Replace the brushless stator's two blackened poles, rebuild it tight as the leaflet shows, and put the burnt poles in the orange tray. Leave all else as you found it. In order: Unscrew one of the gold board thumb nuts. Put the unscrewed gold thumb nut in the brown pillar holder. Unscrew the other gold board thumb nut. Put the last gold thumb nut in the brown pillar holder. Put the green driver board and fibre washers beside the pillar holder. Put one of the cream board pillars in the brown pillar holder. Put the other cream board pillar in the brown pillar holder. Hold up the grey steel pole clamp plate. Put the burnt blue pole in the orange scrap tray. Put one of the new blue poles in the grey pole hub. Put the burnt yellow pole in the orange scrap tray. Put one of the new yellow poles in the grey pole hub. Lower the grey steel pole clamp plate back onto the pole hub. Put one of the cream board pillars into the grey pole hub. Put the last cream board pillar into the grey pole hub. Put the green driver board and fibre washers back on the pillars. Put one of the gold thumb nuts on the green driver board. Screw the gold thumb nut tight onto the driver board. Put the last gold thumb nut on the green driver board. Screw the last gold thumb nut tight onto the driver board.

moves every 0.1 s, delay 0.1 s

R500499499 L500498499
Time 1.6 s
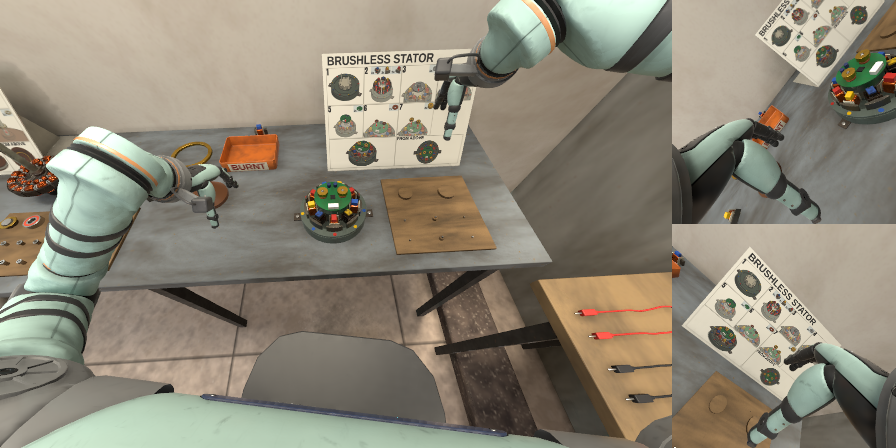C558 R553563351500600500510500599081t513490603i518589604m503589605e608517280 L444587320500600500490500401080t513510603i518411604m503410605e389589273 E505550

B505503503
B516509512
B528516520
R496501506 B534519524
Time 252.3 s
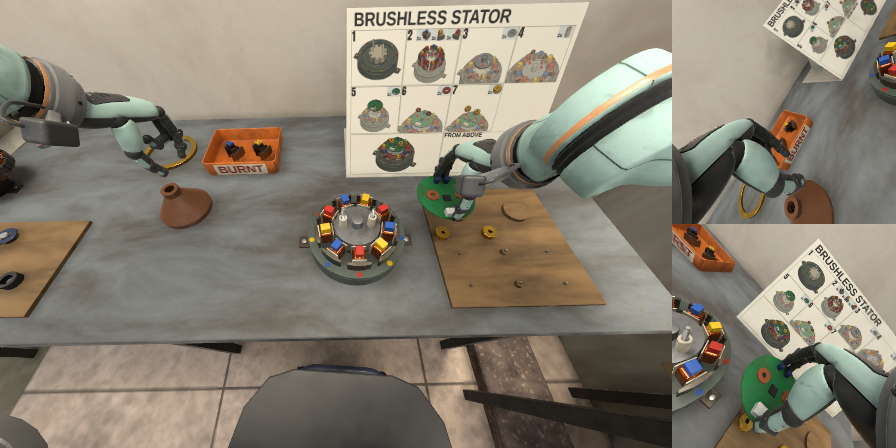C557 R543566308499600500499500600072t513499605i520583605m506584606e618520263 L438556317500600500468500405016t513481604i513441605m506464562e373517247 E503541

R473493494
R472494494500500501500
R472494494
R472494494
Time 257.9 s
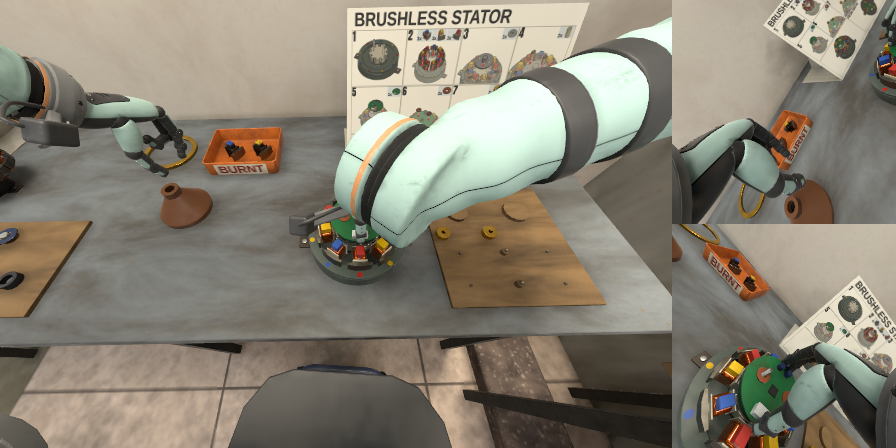C557 R509572302502600500500500600075t512496604i520585606m505584605e581511287 L438556317500600500468500405016t513481604i513441605m506464562e374517247 E503541

Rt500498500i500503499m500503500
Rt500493499i500504499m500504500
Ri500503499
hold
hold
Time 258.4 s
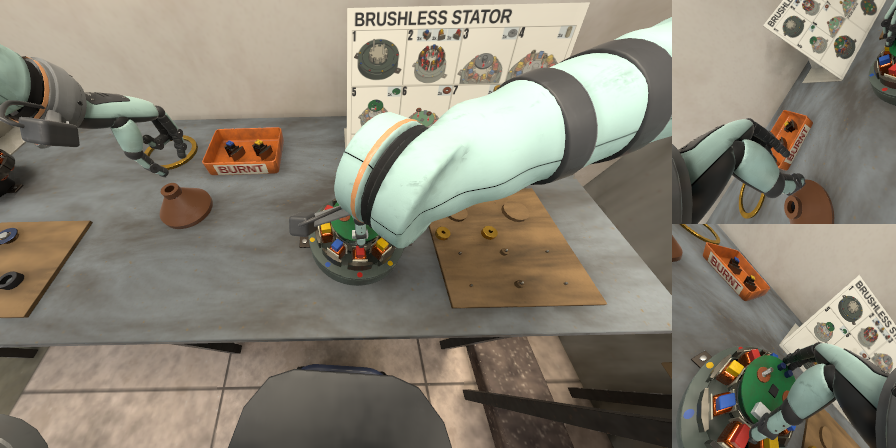C557 R509572302502600500500500600081t512489603i520589604m505589605e581511287 L438556317500600500468500405016t513481604i513441605m506464562e374517247 E503541

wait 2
R501496499
R501493499
R501491498
R501490498
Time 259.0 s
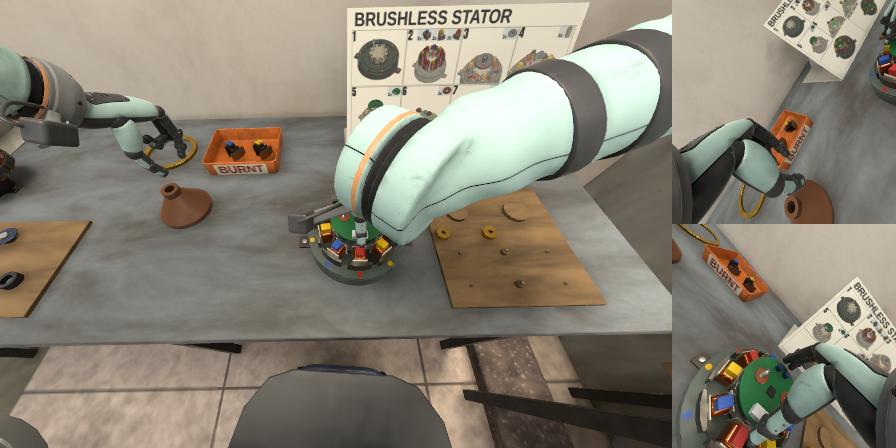C557 R509570302502600500500500600081t512489603i520589604m505589605e581510287 L438556317500600500468500405016t513481604i513441605m506464562e374517247 E503541

R501491499
hold
hold
hold
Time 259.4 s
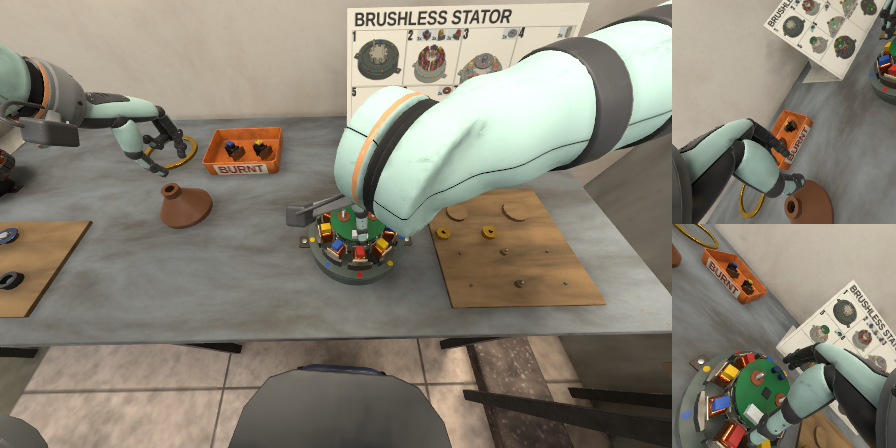C557 R509568302502600500500500600081t512489603i520589604m505589605e582509286 L438556317500600500468500405016t513481604i513441605m506464562e374517247 E503541

R500493499t500505501i500492501m500495500
R502487499500499500500t500511501i500486501m500489500e505499498
R511486499500496500500t500512501i500486501m500488500e517506496
R523490500500491500500t500513500i500488500m500488500e533512491
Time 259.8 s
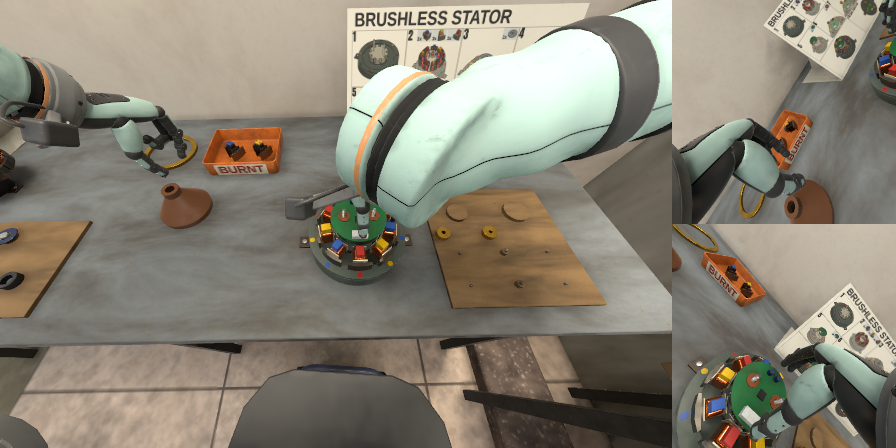C557 R511564302502600500497500600068t512498604i520577605m505580605e585508284 L438556317500600500468500405016t513481604i513441605m506464562e374517247 E503541

R536497501500485500500t500512500i500488500m500488500e550524485
R546505501500480500500t500513500i500489500m500488500
R550513501500476501500t500506500i500495500m500489500
R549518501500474501500t500505500i500496500m500495500
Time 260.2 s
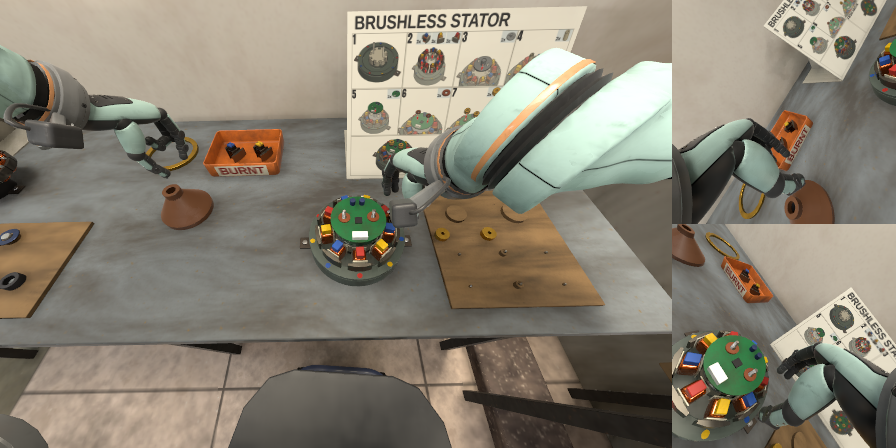C557 R529567303501600500468500595042t512511604i520565606m505567606e611523273 L438557318500600500467500405016t513481604i513441605m506464562e373517248 E503541

R546523502500474500500t500503500m500497500
R542527502500475500500t500504500
R534529501500479500500t501509499i500495499m500494499
R525530501500483500500t500501500i500500499m500499500
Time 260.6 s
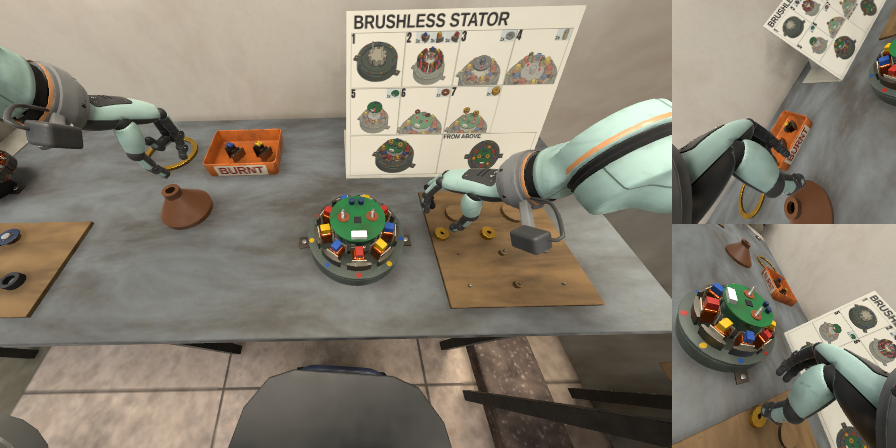C557 R547579304500600500437500577035t513516604i520562605m505563605e627532251 L438556318500600500467500405016t513481604i513441605m506464562e373517248 E503541

R513524500500489500500t500500501i500501500
R504516499500495500500t500497500
R501507499t500499500
hold
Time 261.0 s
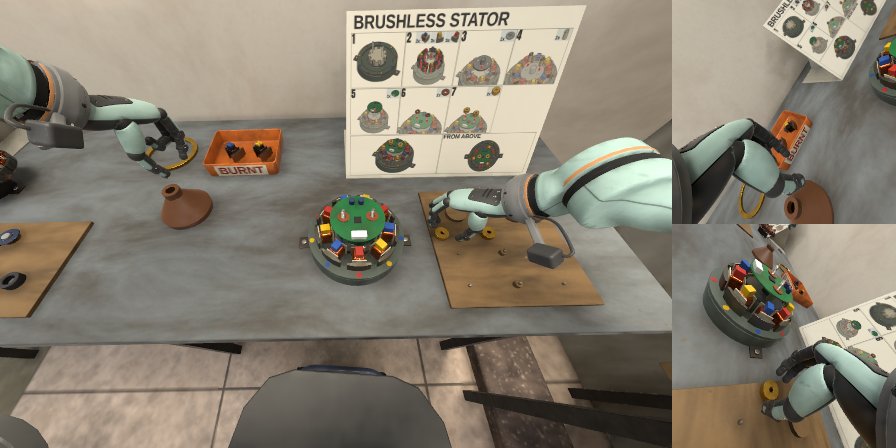C557 R551587304499600500429500570035t513516605i520563605m505563605e629534248 L438556318500600500468500405016t513481604i513441605m506464562e373517248 E503541

hold
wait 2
R499499500
R498499500
hold
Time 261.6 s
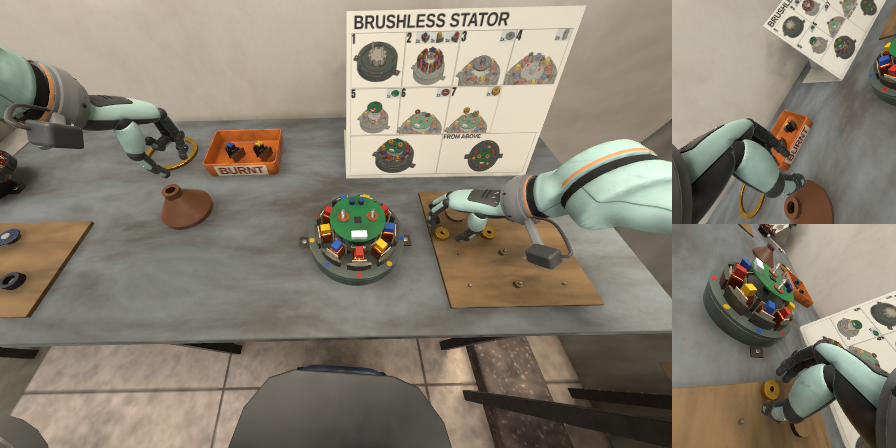C557 R550587304500600500429500570035t513516604i520563605m505563605e629535249 L438556318500600500468500405016t513481604i513441605m506464562e373517248 E503541

hold
hold
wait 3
R500503499
R500507499
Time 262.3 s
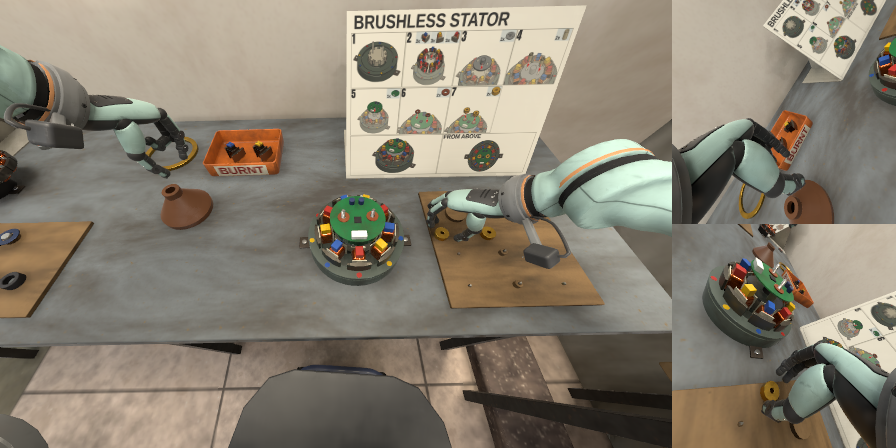C557 R550587304500600500429500570035t513516604i520563605m505563605e629535249 L438556318500600500468500405016t513481604i513441605m506464562e373517248 E503541

R500507499
R501505499
hold
R500500499
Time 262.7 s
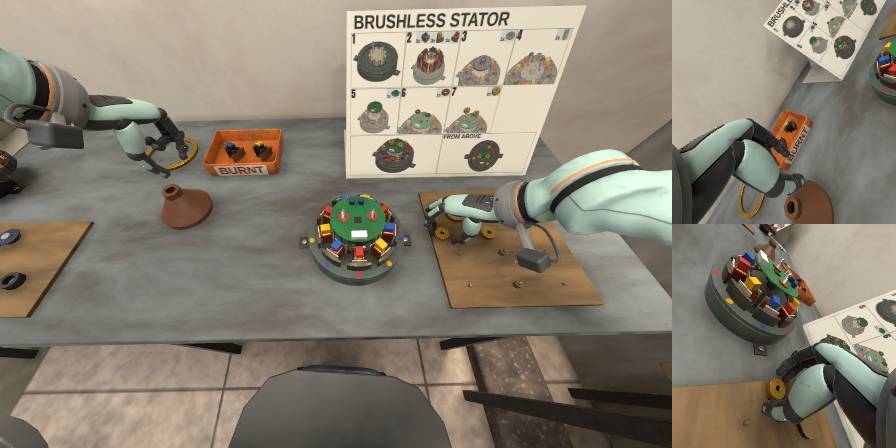C557 R550590304500600500429500570035t513516604i520563605m505563605e629537249 L438556318500600500468500405016t513481604i513441605m506464562e373517248 E503541

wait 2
R500498499t500503500i500497500m500497500
Rt500505500i500495500m500495500
Rt500505500i500495500m500495500
Rt500505500i500495500m500495500
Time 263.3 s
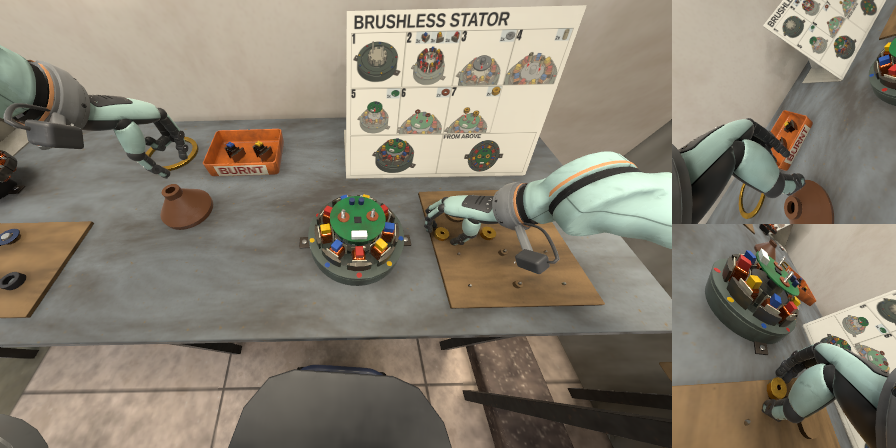C557 R550591304500600500429500570029t513518604i520560605m505560605e629537249 L438556318500600500468500405016t513481604i513441605m506464562e373517248 E503541

Rt500504500i500495500m500495500
Rt500504500i500495500m500494500
Rt500502500i500495500m500499500
Rt500501500i500499500m500498500
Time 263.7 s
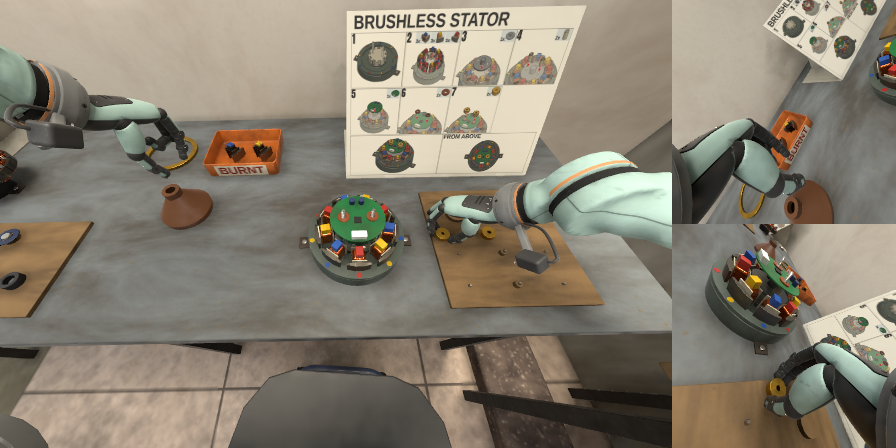C557 R550590304500600500429500570022t513522605i520556606m505556606e629537249 L438556318500600500468500405016t513481604i513441605m506464562e373517248 E503541

Rt500508498i499497499m500496498
Rt501513496i499495498m500493497
hold
Rt501512497i499494499
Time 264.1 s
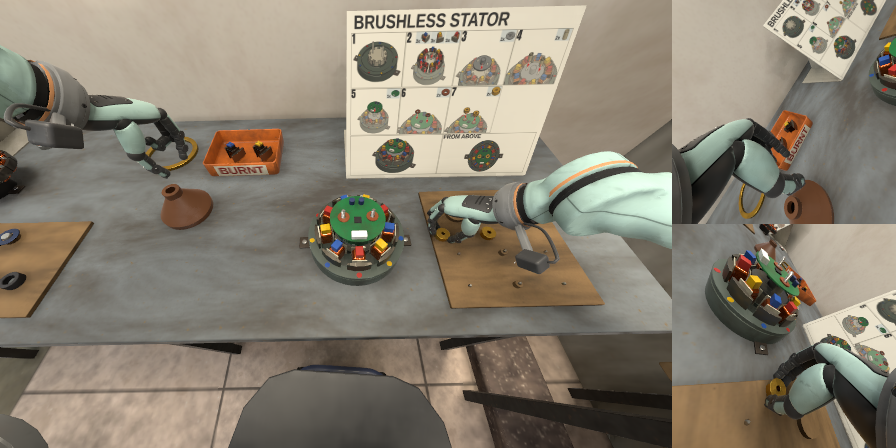C557 R550591304500600500429500570019t513523604i520554605m506555605e629537249 L438556318500600500468500405016t513481604i513441605m506464562e373517248 E503541

hold
Ri499494498
Ri499494498
R500497499
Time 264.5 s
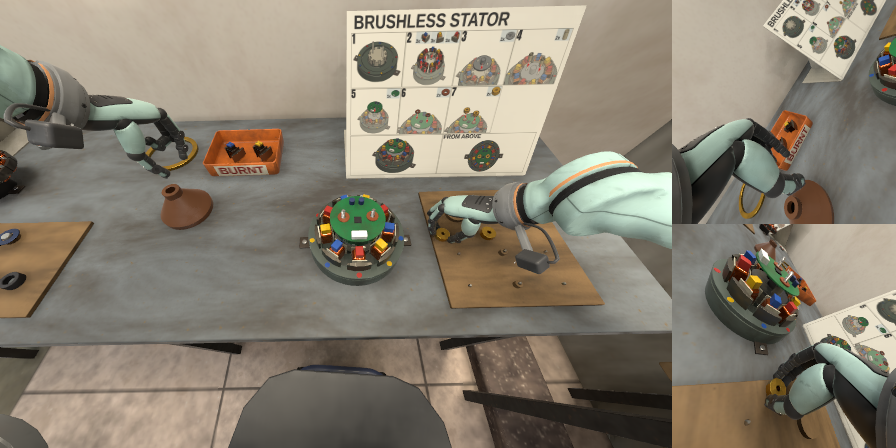C557 R550591304500600500429500570019t513523604i520554605m506554605e629537249 L438556318500600500468500405016t513481604i513441605m506464562e373517248 E503541

R500489499
R499480499500498499500
R492474498500489499500
R485472498500479500500
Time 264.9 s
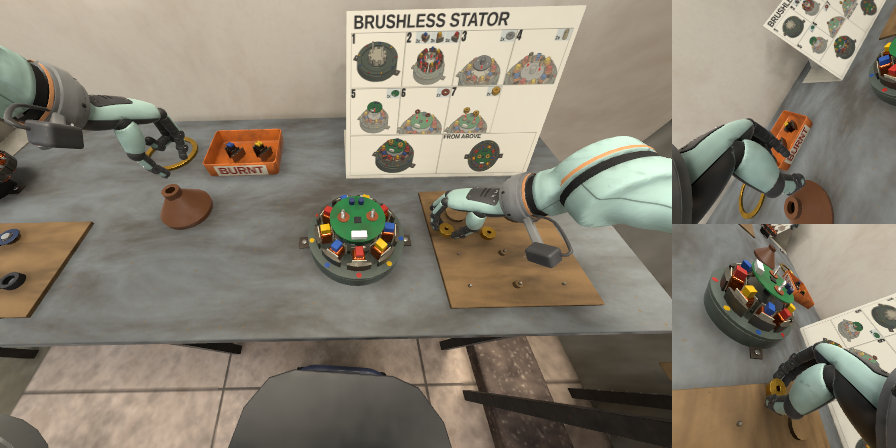C557 R550585304501600500426500568019t513523604i520554605m506554605e629535249 L438556318500600500468500405016t513481604i513441605m506464562e373517248 E503541

R479472499500471501500t501513497m499493498
R475475499500467500500t501515496i499493498
R474478499500466500500t501516495m499492497
R475480498499466500500t501517495i499492498
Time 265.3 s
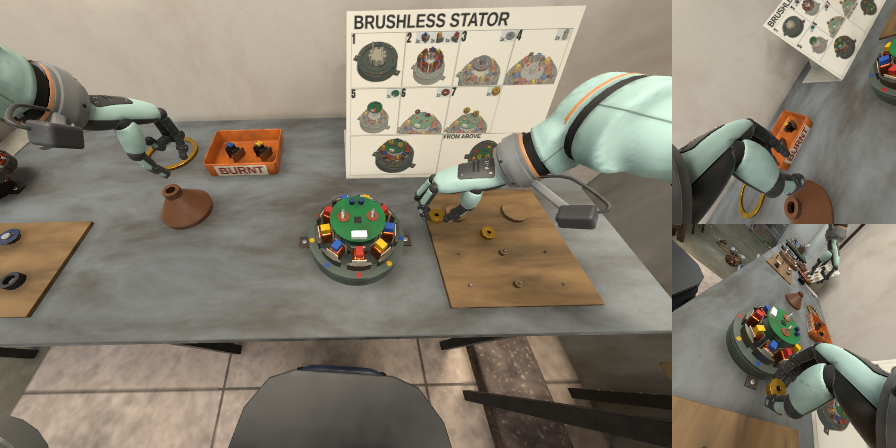C557 R539573304501600500403500523019t513523604i520554605m505554606e623536261 L438556318500600500468500405016t513481604i513441605m506464562e373517248 E503541

R475481498500466500500
R473482498500467501500
R472483498500467500500
R470485498500467500500
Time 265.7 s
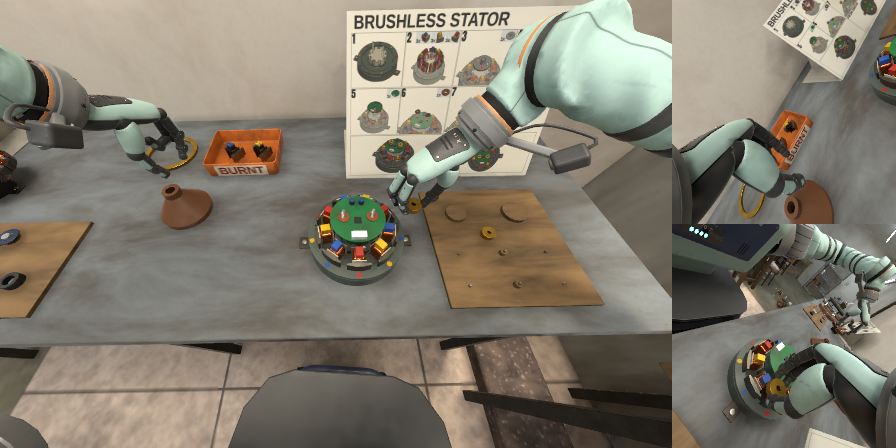C557 R529566304500600500403500477018t513523604i520554605m505554605e614537273 L438556318500600500468500405016t513481604i513441605m506464562e373517248 E503541

R469490498500470500500
R472495498500475500500
R482501498500484500500
R493506498501492500500
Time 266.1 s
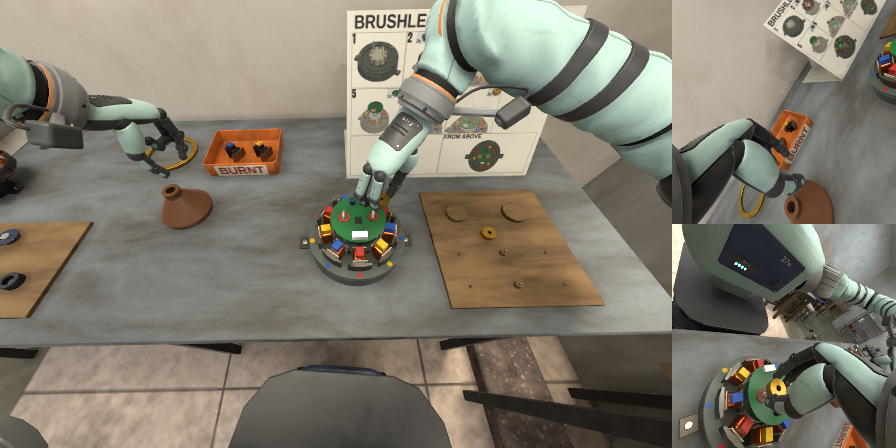C557 R516563303500600500422500437018t513523604i520554606m505554605e594538288 L438557317500600500468500405016t513481604i513441605m506464562e374517247 E503541

R499505498
hold
hold
R501498499500500500500
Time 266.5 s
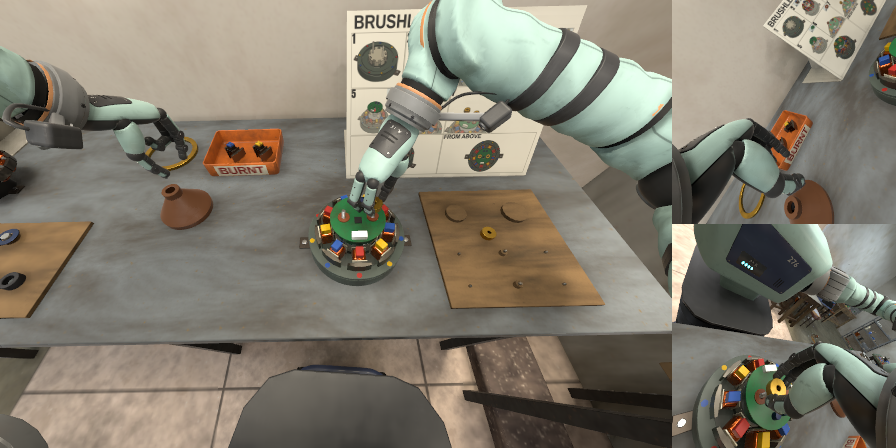C557 R515565303500600500424500435018t513523604i520554606m505554605e593539289 L438556317500600500468500405016t513481604i513441605m506464562e374517247 E503541

hold
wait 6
R502499499
hold
hold
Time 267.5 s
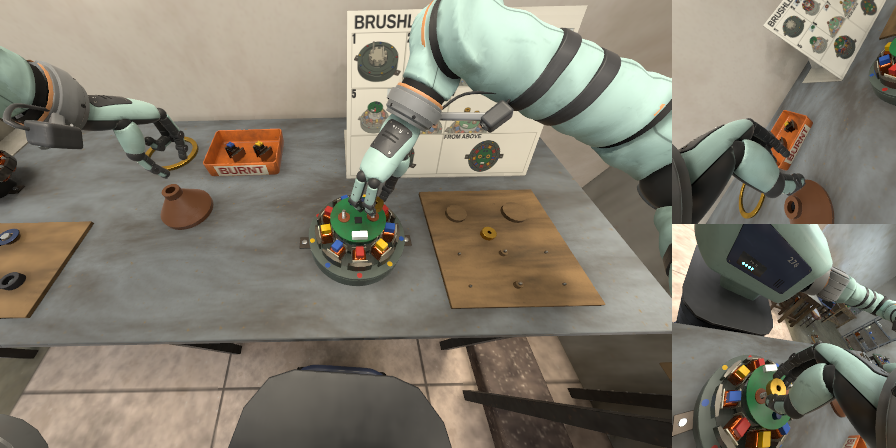C557 R515565303500600500424500435018t513523604i520554606m505554605e594539289 L438556317500600500468500405016t513481604i513441605m506464562e374517247 E503541

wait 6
R501499499
R501500499
R500502498
R500503498t501516495i498491497
R501502499500498501500
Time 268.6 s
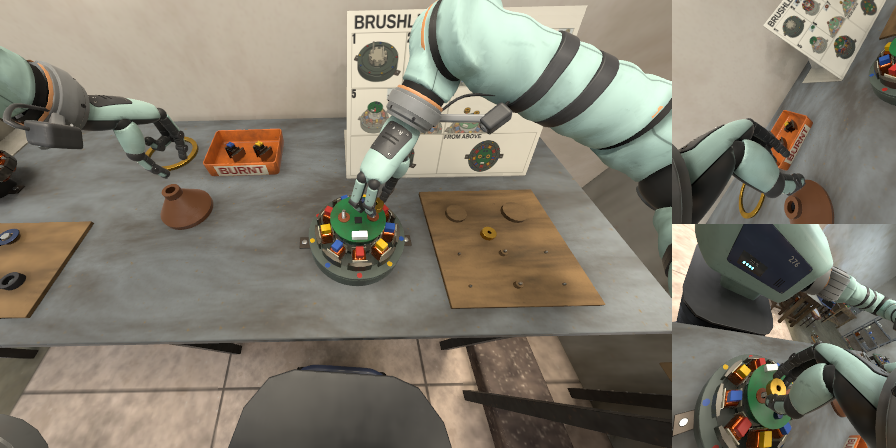C557 R515566303500600500424500435018t513523604i520554606m505554605e594540289 L438556317500600500468500405016t513481604i513441605m506464562e373517247 E503541

R501502499500494501500
R501503499500491500500t501514496i499492497m501493497
R501503499500491500500t500511497i499494498m501494498
R500503499500491500500
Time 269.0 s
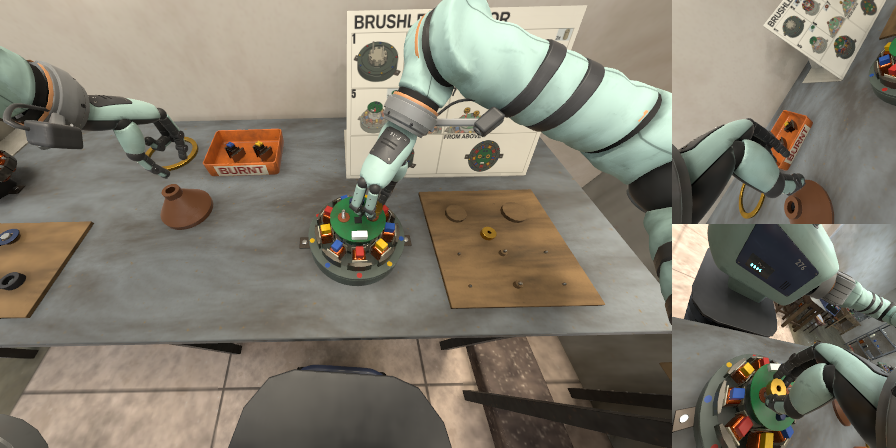C557 R515568303500600500429500429018t513523604i520554605m505554605e592541289 L438556317500600500468500405016t513481604i513441605m506464562e373517247 E503541

R500503499500491500500m500495498
R501501499500493500500
hold
Rt501513497m500494498
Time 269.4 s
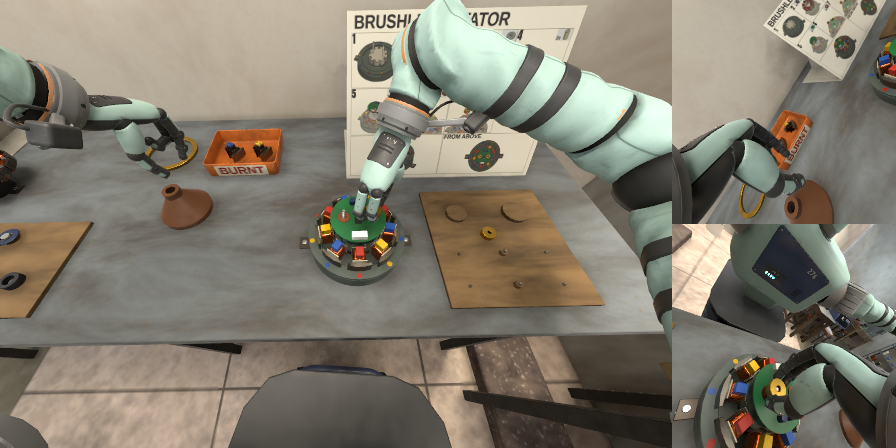C557 R515569303499600499439499421019t512523604i520554605m506554605e589541291 L438556317500600500468500405016t513481604i513441605m506464562e373517247 E503541

hold
hold
R501499498501502500500
R501499498501505500500
R501499499500510500500
